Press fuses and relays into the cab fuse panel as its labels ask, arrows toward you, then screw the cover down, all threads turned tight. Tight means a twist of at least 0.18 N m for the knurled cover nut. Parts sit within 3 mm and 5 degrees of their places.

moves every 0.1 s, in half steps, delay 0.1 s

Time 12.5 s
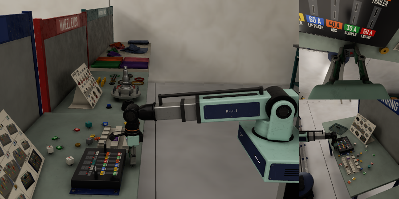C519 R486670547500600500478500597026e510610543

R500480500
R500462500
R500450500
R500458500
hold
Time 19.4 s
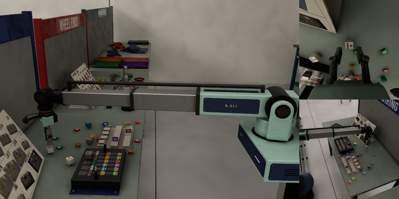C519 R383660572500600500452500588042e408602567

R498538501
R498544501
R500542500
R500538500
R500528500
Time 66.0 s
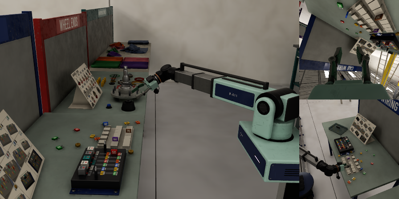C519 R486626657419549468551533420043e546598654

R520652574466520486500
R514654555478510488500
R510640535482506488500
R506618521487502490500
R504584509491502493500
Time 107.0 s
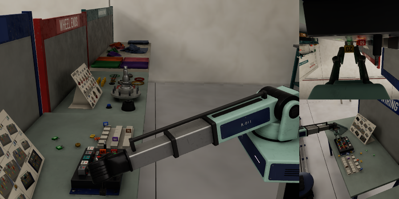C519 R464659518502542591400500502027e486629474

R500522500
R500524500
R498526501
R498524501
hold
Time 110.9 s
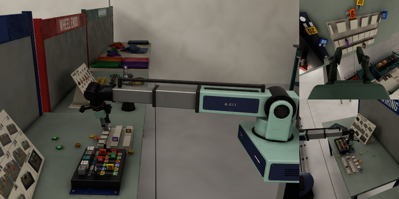C519 R451648596519591538512460591043e464596568

R470518670477594540500
R472522669477594538500
R472526665477592533500
R473532656477588529500
R475536635479576524500
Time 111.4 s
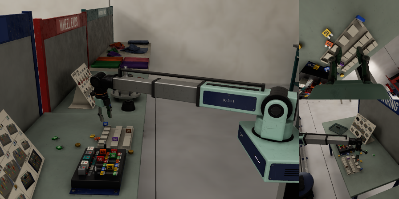C519 R445652629509599513573485566043e462595611

R480540605483560516500
R488536572487540510500
R494526539
hold
hold
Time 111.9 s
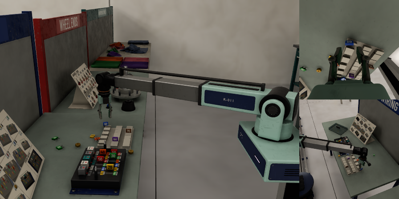C519 R441659649501600499594500534043e461601636

R500500500
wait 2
R499512498503502501500
R497526499504504500500
R500538500
R498544501
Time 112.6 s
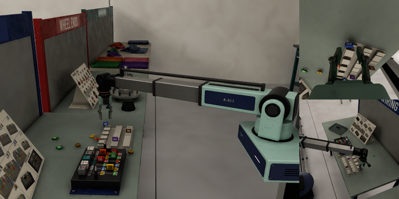C519 R441661650500600500595500532043e462603636

R500542500
R500538500
R500528500
R500520500
hold
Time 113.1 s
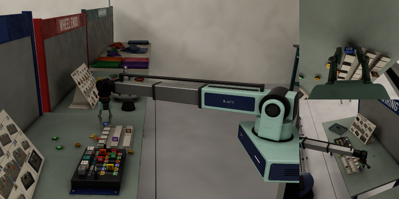C519 R441669650500600501595500531043e461609636

hold
hold
R500500500500500500473
hold
hold
hold
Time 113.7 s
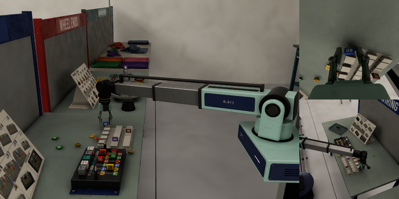C519 R441670650500600501595500531039e461611636

hold
hold
R500496500
R500486500
R500470500
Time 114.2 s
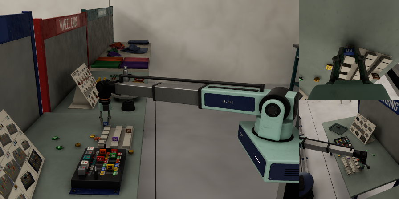C519 R441670650500600501595500531027e461610636

R500454500
R500452500
R500466500
hold
hold
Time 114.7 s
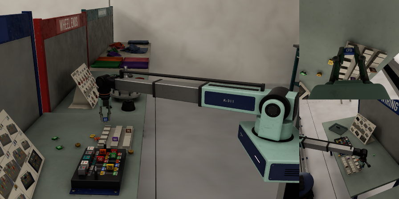C519 R441662650500600501595500531027e462604636

R500498500
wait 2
R503468486502492504500
R506436467505480507500
R512414430506456508500
R520412395507434508500
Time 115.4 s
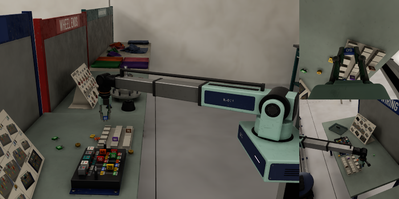C519 R441658648499600501594501535027e463600634

R525428365509414505500
R529440348509404505500
R532458340507396501500
R532470336506394500500
R531480334508392499500
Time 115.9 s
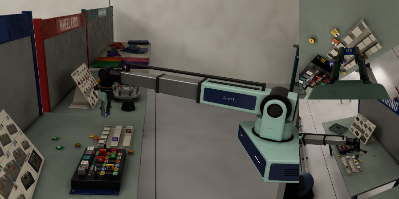C519 R446644623493600505562501579027e472588609

R531488332508390499500
R531494332507388497500
R533500331507388497500
R533504331507386495500
R533510333507386495500
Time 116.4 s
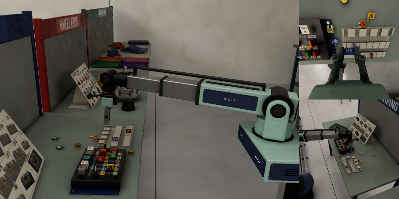C519 R452642590491600504491495600027e481586579

R533516333507386495500
R531522334507386495500
R531528334504386494500
R533536337503386492500
R530544347503392490500
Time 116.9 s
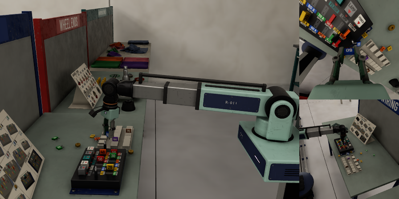C519 R458645557492600502424492564027e487588551

R528552363503402490500
R521558394500424489500
R515560427500448489500
R509544459499470492500
hold
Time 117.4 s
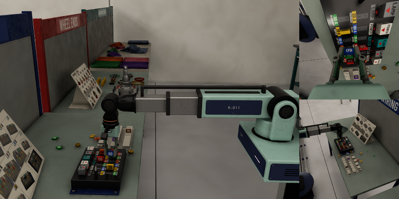C519 R463655532498600501400498508027e490597531

R501508493
hold
hold
R500506500
R500512500
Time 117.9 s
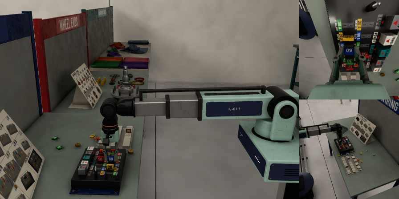C519 R464658529500600500400500502027e489599529

R500518500
R500522500
R500522500
R500522500
R500524500
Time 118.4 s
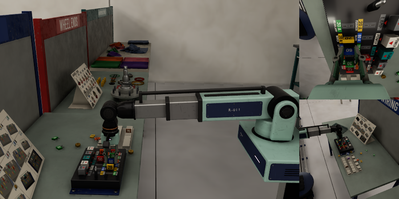C519 R464661529500600500400500502027e489602529

R500526500
hold
R500518500
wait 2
R500506500
R500498500
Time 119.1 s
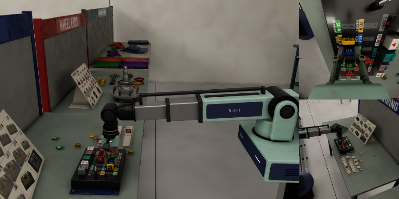C519 R464663529500600500400500501027e489604529

R500496500
hold
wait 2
R500496500500500500515
R500496500500500500510
hold
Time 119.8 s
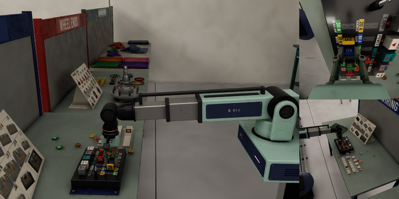C519 R464663529500600500400500501027e489604529

hold
R500490500
R500470500
R495446513501522502500
R483424537500558504500
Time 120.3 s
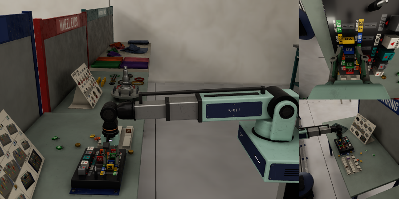C519 R464661529500600500400500501038e489602529

R471422562502596504500
R463434580501624502500
R461454589501640497505
R459470595502646495500
R460480597504648494500
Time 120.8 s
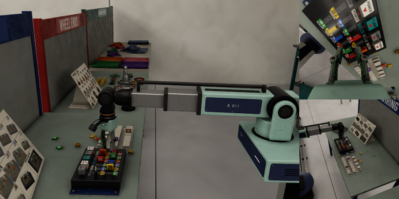C519 R459648541499600501419498558038e485591538

R460486597506650493500
R460490597508650493500
R459494595508650493500
R459498595510648492500
R459500595511648491500
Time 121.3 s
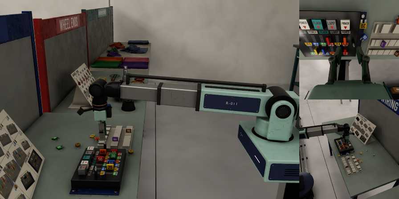C519 R451645559506600502507497600043e472589554

R460502597515648489500
R458506597517648489500
R458508597519648488500
R458512597523648488500
R460514597525648488500
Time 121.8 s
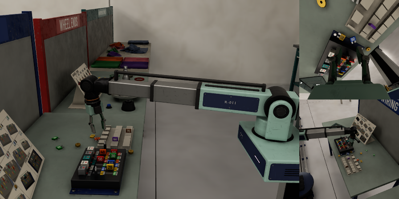C519 R442646578515599501587486547043e458589571

R460518597527646487500
R460520597528646484500
R458524597532646483500
R458530597536646481500
R458538597539644480500
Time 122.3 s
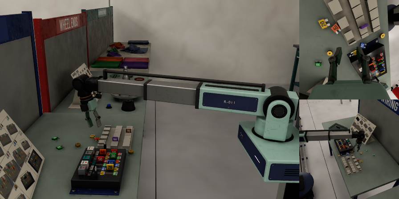C519 R434649597525597499583478450043e444594590

R459546595541638479500
R462558591540632477500
R466566576534612477500
R476572557527584480500
R485560537518552486500
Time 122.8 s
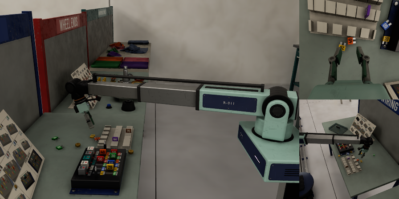C519 R426658616537593495506492400043e428604609

R492540518510526492500
R497518508
hold
hold
hold
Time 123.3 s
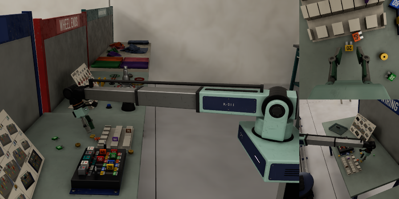C519 R424666620541591493483500402043e424612615

hold
R500514500
R499526503
R499538503
R499540503
R500534500
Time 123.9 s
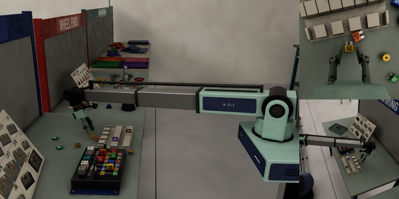C519 R424669620541591493483500402043e424615615

R500526500
hold
hold
hold
R500502500500500500473
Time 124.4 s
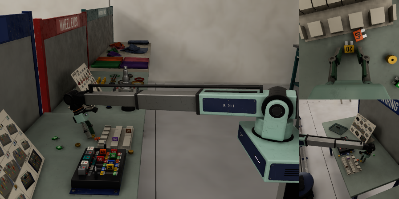C519 R424674620541591493483500402043e424619615

hold
hold
hold
hold
hold
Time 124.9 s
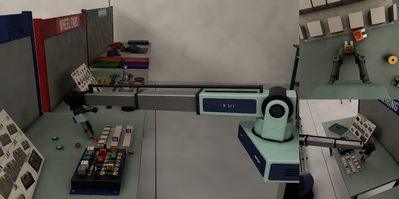C519 R424674620541591493483500402027e423620615

R500494500
R500484500
R500470500
R500454500
R500452500
R500464500
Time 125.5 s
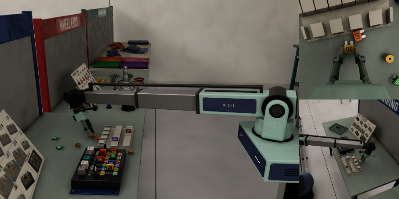C519 R424671620541591493483500402027e424616615

hold
hold
hold
hold
R503466486502498504500
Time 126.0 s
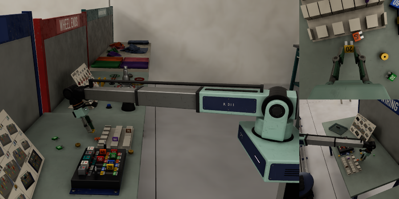C519 R424666620541591493483500402027e424612615

R507432465502488506500
R517404430497454510500
R524398400492418507500
R530410382487384499500
R530424378484366492500
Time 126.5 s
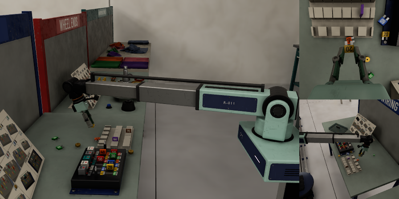C519 R427652610538593502510498400027e428601603

R530442382482358482500
R527452385481356475500
R526460388480356467500
R526466390481356460500
R527470392481358454500
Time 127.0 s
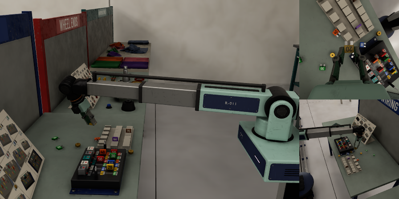C519 R432641586536589527585480452027e435591569

R525474392483360447500
R526478394485362441500
R524482395486364434500
R524486395488368429500
R524488395491372424500
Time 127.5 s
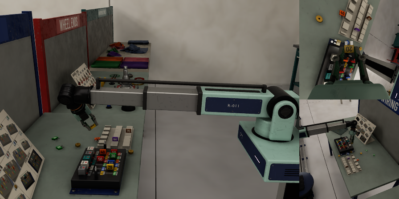C519 R437637565531580551574446540027e444591538

R524492395495376418500
R524496395497378413500
R525500392499382408500
R525504392501386402500
R524510391506390398500
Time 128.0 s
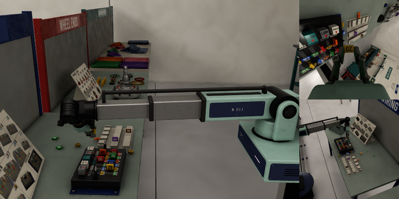C519 R442635545521567571485430570027e454596509

R524518389509392395500
R526530384513398389500
R527544381517404389500
R526568388518420402500
R524588400515440420500
